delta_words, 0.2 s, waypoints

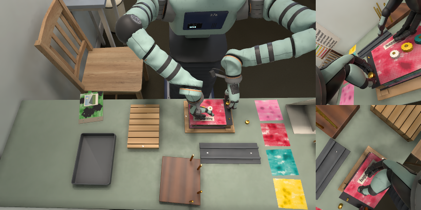R 169 791 340, 80 57 -19, -55 82 14, 36, tips 13 15 105, 20 63 105, 6 63 105. L 271 809 407, -2 100 1, -26 -1 96, 16, tips 13 -24 104, 20 -53 106, 6 -53 105. Base. Camera 883, -5 89 45, 100 5 0

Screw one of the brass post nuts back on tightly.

R left 2 down 4 near 1 tipaway 0 open 6t500501500i500500500m500512502 L left 1 up 1 cw 3 tipright 1 close 7t500497500i500506500m500505500 B500500500
